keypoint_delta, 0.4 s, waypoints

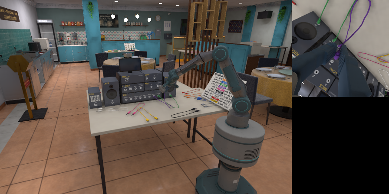R 185 531 1568, -16 73 66, -70 39 -60, 10. Base. Camera 1511, 0 36 93, 100 1 0

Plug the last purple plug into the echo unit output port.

R482496565497522475503502496 B500500500
